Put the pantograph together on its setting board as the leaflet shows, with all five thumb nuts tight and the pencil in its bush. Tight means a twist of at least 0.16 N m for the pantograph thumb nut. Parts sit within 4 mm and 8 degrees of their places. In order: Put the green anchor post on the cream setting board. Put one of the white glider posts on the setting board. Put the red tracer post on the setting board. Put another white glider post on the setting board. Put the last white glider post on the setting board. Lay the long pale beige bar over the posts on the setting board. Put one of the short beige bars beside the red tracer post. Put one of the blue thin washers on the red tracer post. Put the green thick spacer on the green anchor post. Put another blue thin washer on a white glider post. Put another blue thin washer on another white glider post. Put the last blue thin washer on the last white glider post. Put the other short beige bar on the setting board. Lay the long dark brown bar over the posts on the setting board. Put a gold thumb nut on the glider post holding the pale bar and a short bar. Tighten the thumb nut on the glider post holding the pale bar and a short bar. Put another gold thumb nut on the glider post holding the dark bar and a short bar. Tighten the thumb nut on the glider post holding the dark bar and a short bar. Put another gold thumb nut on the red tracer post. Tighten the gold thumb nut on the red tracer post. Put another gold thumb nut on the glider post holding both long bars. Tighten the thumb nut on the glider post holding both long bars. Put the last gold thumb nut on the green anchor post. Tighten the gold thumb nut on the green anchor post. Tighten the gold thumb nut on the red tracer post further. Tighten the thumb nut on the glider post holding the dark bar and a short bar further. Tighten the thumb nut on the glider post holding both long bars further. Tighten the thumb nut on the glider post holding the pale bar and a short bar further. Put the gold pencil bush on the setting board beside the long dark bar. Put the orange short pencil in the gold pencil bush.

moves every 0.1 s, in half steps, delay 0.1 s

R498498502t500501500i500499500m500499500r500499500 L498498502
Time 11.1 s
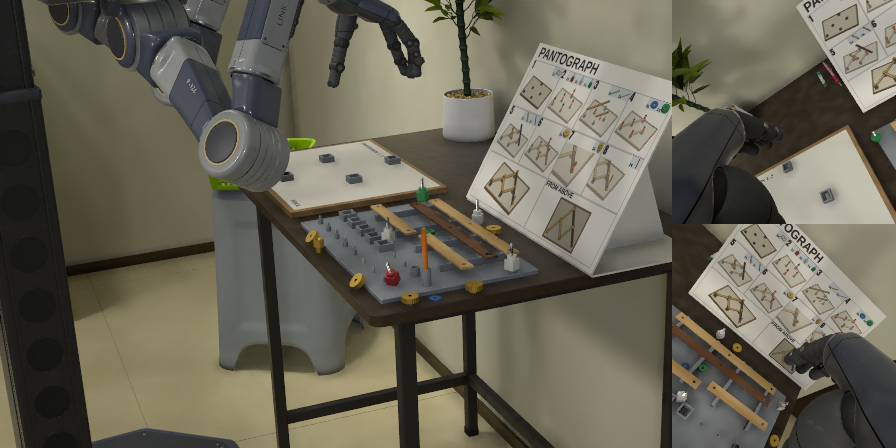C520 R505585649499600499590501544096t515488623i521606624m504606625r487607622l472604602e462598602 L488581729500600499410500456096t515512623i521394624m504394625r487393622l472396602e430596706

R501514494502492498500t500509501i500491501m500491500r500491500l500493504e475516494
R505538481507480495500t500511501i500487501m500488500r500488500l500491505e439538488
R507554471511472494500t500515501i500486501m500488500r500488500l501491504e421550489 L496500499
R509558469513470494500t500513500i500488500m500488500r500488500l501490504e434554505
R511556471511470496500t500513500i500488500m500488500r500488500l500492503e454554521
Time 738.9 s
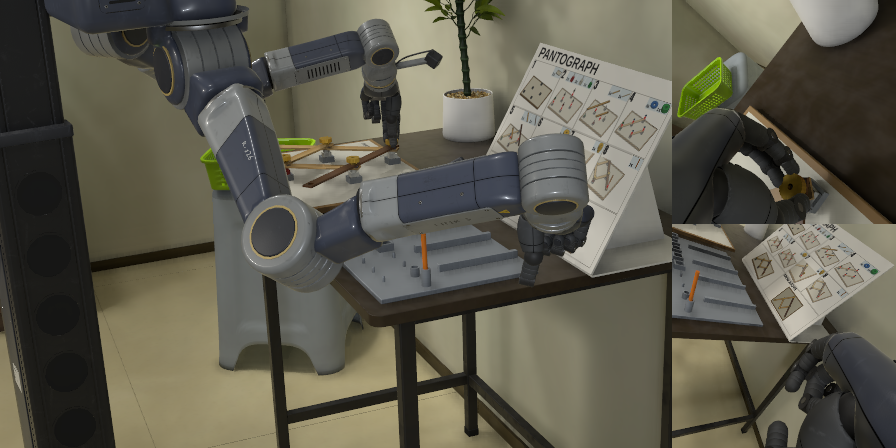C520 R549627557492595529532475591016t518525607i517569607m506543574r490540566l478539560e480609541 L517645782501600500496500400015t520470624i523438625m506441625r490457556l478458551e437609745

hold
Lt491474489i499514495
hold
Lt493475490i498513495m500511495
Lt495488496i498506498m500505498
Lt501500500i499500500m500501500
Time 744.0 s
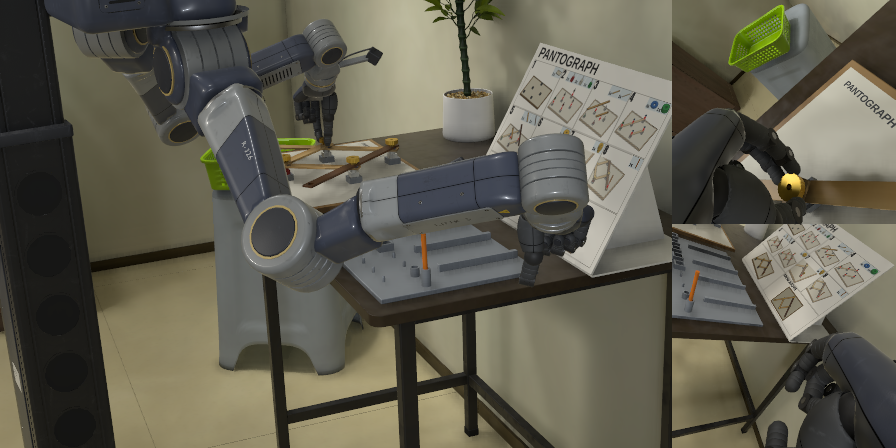C520 R549627557492595529532475591016t518525607i517569607m506543574r490540566l478539560e480609541 L484645792500600501524501403017t515471624i524439625m506439625r490460563l479460557e417618746

Lt502479493m499511495r500500497l500500498
L498500500498514498500t502478492i498512495l500500498
L498500500498536498500t502477492m499512495r500499497l500499498
L498500500500550500500i498513495l500499498
L498498500500552500500t502477492r500499498l500499498e455506500
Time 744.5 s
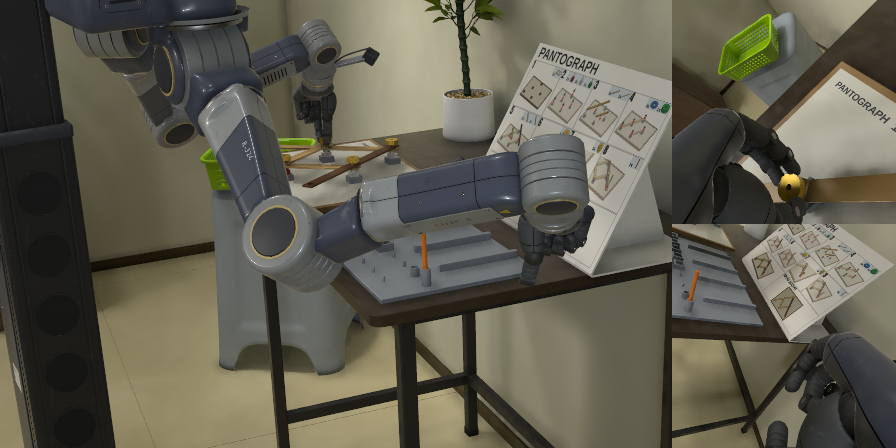C520 R549627557492595529532475591016t518525607i517569607m506543574r490540566l478539560e480609541 L484645792501600500512500401016t515471624i524439625m506439625r490460559l479460553e414619746

L498498500500552500500t502476492r500499499
L498498500500552500500t502475491l500499499
L498498500500554498500t502474490i497514495m500513494r499499499
L498498500500554498500t502473490i497515495r499499499
L498498500500552500500e465494502
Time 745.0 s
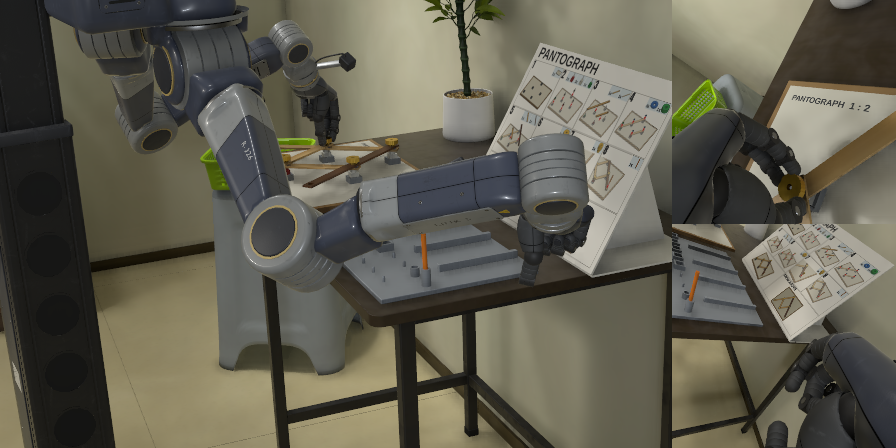C520 R549627557492595529532475591016t518525607i517569607m506543574r490540566l478539560e480609541 L485645791501600500463500407016t515471624i524439625m506440625r490458557l478458551e402621745

L498500500500552500500t502472489r500499499
L498500500500552500500
L498498500498552500500
L498498500498554500500
L498500500500554498500
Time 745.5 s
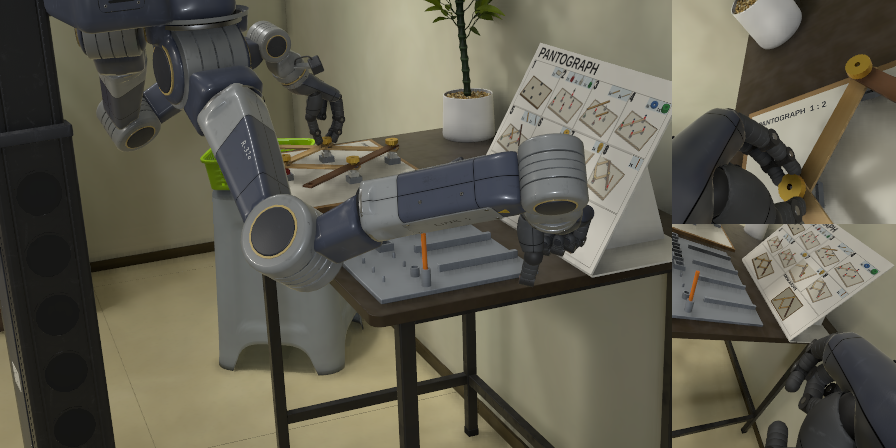C520 R549627557492595529532475591016t518525607i517569607m506543574r490540566l478539560e480609541 L485645790500600499423500436016t515470624i524439626m506439625r490457556l478458551e395619746

L496500499500552498500e491480517
L496498499500552500500
L498498500500554500500
L498498500500554500500
L498498500500554500500
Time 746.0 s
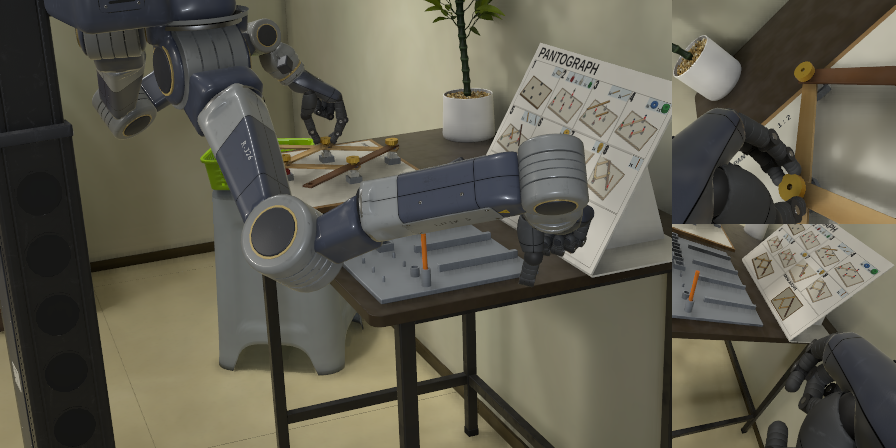C520 R549627557492595529532475591016t518525607i517569607m506543574r490540566l478539560e480609541 L484645790500600499403500476016t515470624i524439626m506439625r490457556l478458551e394614750

L498500500500554500500i497516494
L498500500500552500500
L498498500500552500500
L496498499500554500500
L496498499500554500500e541462522
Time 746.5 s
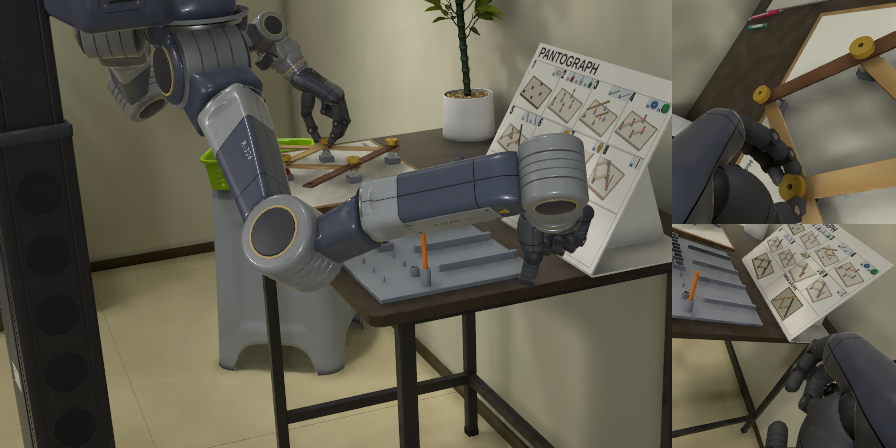C520 R549627557492595529532475591016t518525607i517569607m506543574r490540566l478539560e480609541 L484645790500600499403500525016t515470624i525440626m506439625r490457556l478458551e401607755

L498500500500552500500
L498500500500552500500
L498500500500540500500
hold
hold
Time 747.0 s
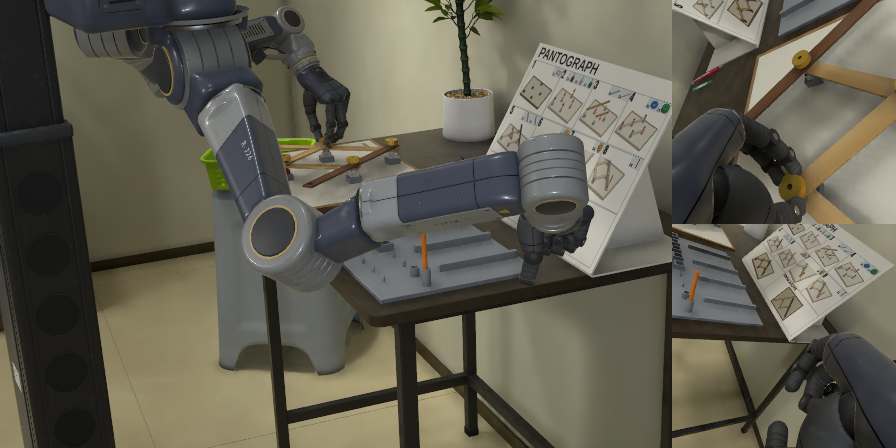C520 R549627557492595529532475591016t518525607i517569607m506543574r490540566l478539560e480609541 L483645789500600499426501568016t515470624i525440626m506439625r490457556l478458551e413598760

L498498500502500500500t502474491
Lt501487496i498507497m500506497
Lt500501500i500499500m500500501
Lt500501500i500498500m500498500
Lt500502500i500497500m500497500
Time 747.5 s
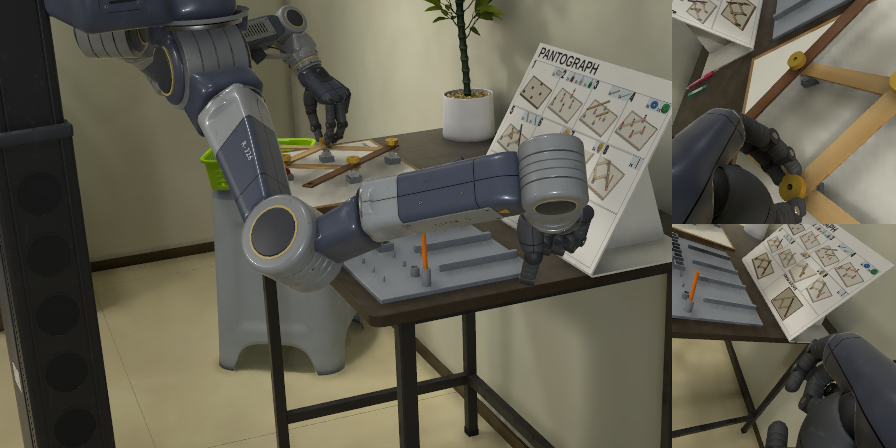C520 R549627557492595529532475591016t518525607i517569607m506543574r490540566l478539560e480609541 L483645789499600500429500571018t515471624i525439625m507439625r490457556l478458551e413598760

Lt500503500i500497500m500496499
L498500500t500508500i500490500m500490500r500501502l500501502
Lt500507500i499491500m500491500r500501503l500501503
Lt500504500m500494500r500502507l501502506
Lr500500505l500501503
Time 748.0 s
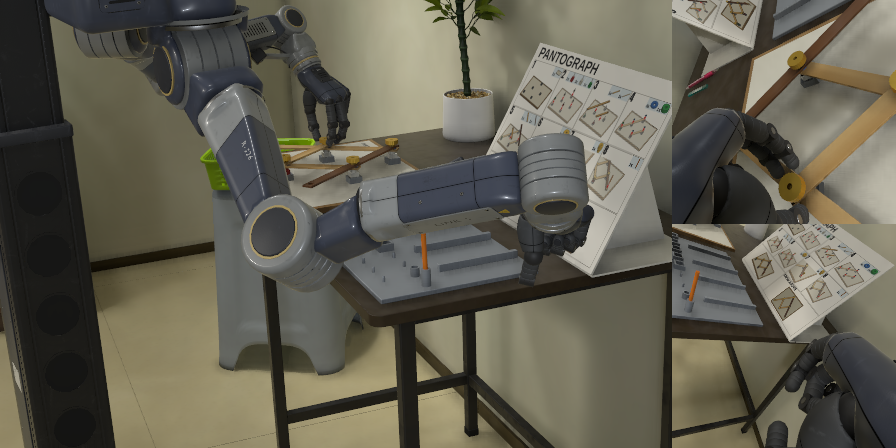C520 R549627557492595529532475591016t518525607i517569607m506543574r490540566l478539560e480609541 L483645789499600500429500571034t515479624i525430626m506429625r490458557l478459552e413598760

Lt500499500i499500500r500501503l501502504
L498500500500474500500r500500502l501501503
L496500499500434500500r500500502e434544484
L494498499500410500500r500500502
L496498499500402498500r500500502l500500501
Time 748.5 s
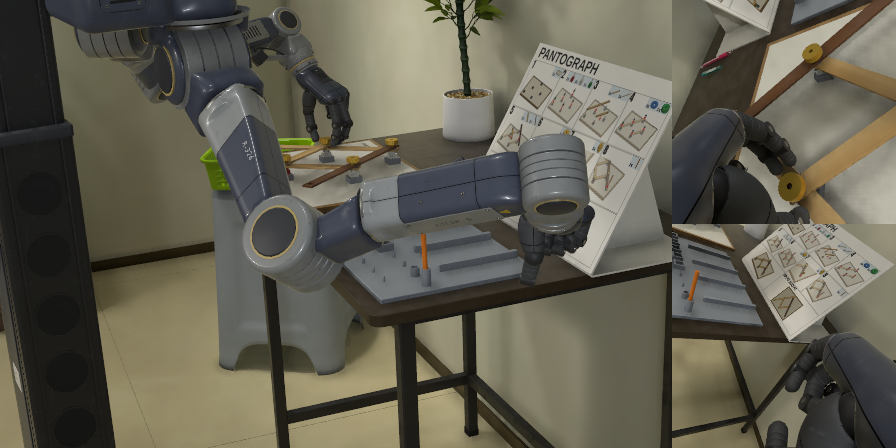C520 R549627557492595529532475591016t518525607i517569607m506543574r490540566l478539560e480609541 L484645790499600500415499553036t515479624i524428626m506428625r490459563l479461558e407602758

L500498498500400498500e442548465
L500498498500402500500
L500498498498402500500
L500500498500400498500r500501501
L500500500500400498500
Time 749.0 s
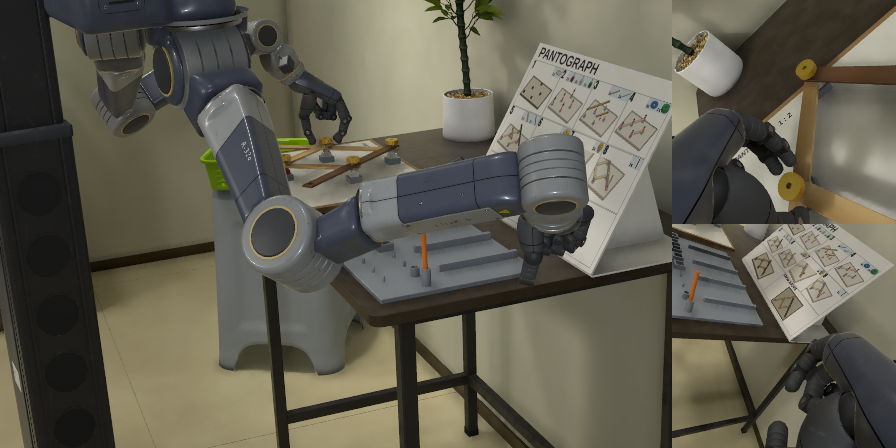C520 R549627557492595529532475591016t518525607i517569607m506543574r490540566l478539560e480609541 L484645790500600499407499464036t515479624i524428626m506428625r490459565l479461559e393615749

L498500500500402500500
L498500500500402502500e553508500
L498500500500400502500
L498500502500400502500
L498502500500400502500e586482510
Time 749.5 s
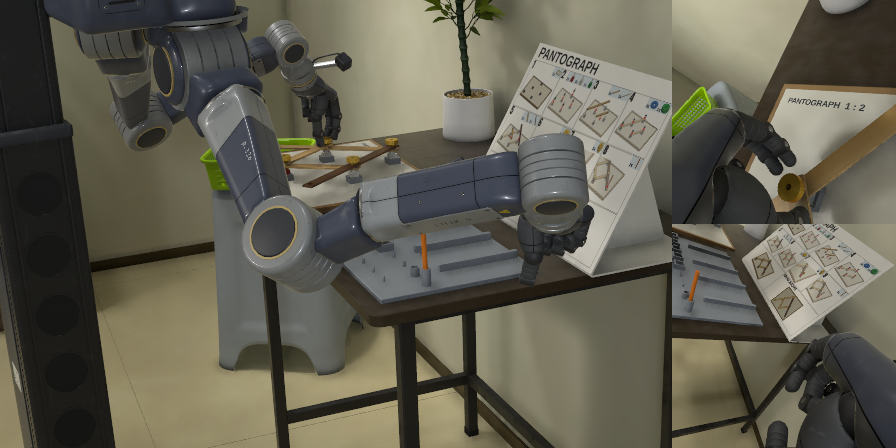C520 R549627557492595529532475591016t518525607i517569607m506543574r490540566l478539560e480609541 L485645791502600500472500404036t515479624i524428626m506428625r490460566l479461559e403619746

L498500500500426502500
L498498500500466502500
L496500499500490502500
Li500501500m500501500
Lt500495500i500506500m500505500
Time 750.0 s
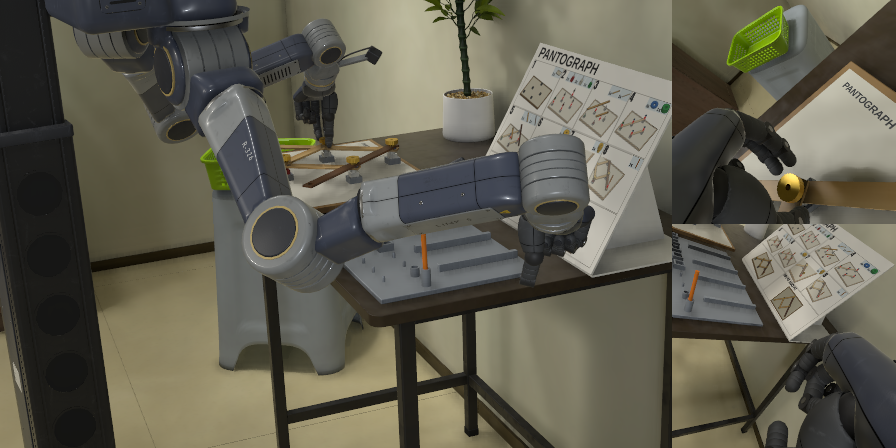C520 R549627557492595529532475591016t518525607i517569607m506543574r490540566l478539560e480609541 L484645792501600501524500403036t515479624i524428626m506428625r490460566l479461559e416617747

hold
Li500506500m500505500
Lt500496500i500506500m500505500
Li500506500m500505500
Lt500496500i500506500m500505500
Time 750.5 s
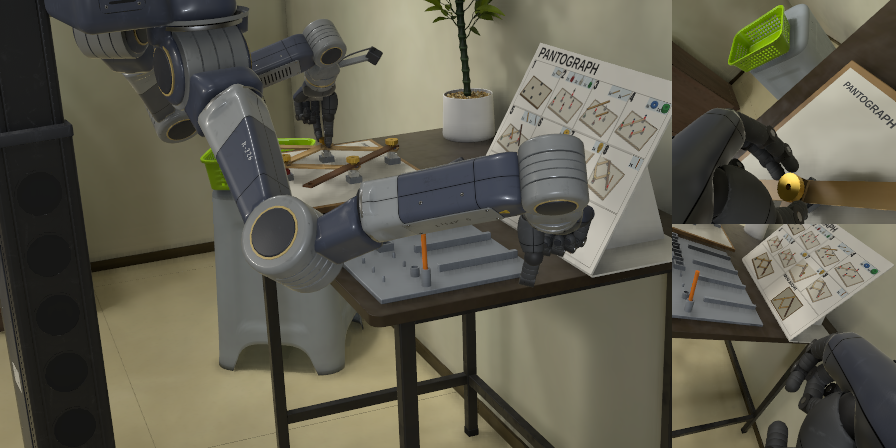C520 R549627557492595529532475591016t518525607i517569607m506543574r490540566l478539560e480609541 L484645792501600501524501403024t515474624i524435626m506434625r490460566l479461559e416617747

Lt500496500i500501499m500505500
Lt500495499i499505499m500503499
Lt501484495i498510497m499507497r500500498l500500498
Lt502475491i498515495m499511494r500500497l501500497
Lt502480494i498512496m499509496
Lt502480494i498513496m500511496r500500497l501499497
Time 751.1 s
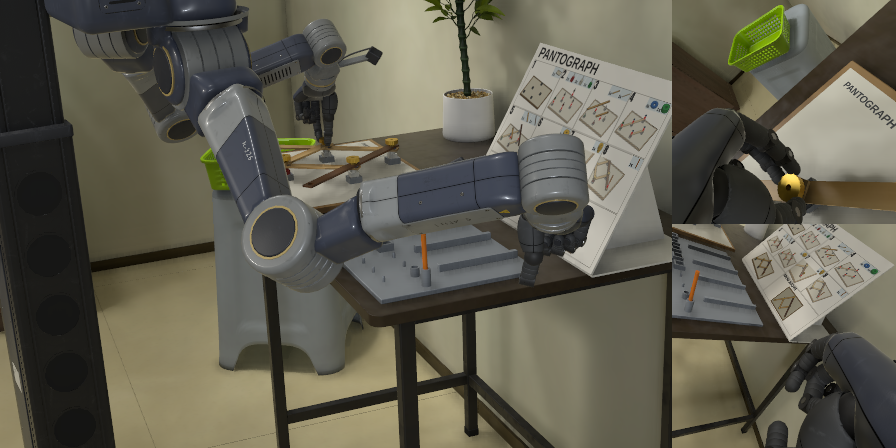C520 R549627557492595529532475591016t518525607i517569607m506543574r490540566l478539560e480609541 L484645792501600501524500403017t515470624i524439626m506438625r490460565l479461558e416617747

Lr500500497
Lt502479493l500500498
Lr500500497l500500498
L498500500500514500500
L498500500500536500500r500499497l500499498
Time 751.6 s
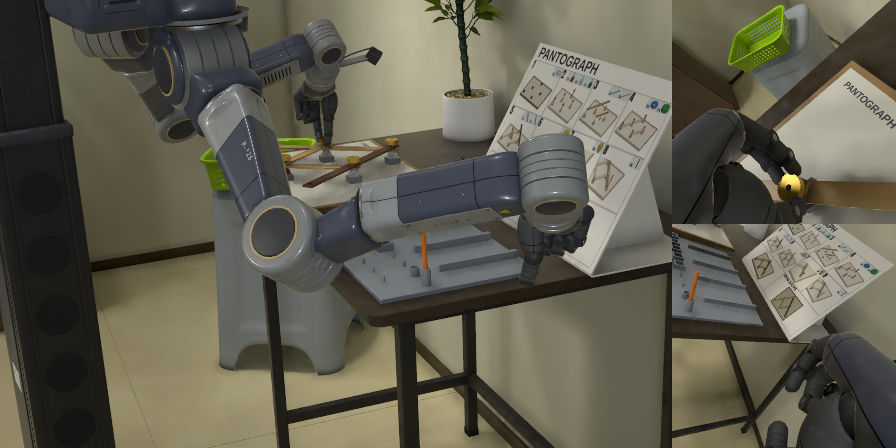C520 R549627557492595529532475591016t518525607i517569607m506543574r490540566l478539560e480609541 L484645792501600501524501403016t515470624i524440626m506438626r490460561l479460555e416617747

L498500500500550500500
L496500499500552500500
L498498500498552500500m499510495r500499498l500499499e454504497
L498498500498554500500t502476491i497514494m499512494
L498500500500554500500t502473490i497515494m499513494l500499499
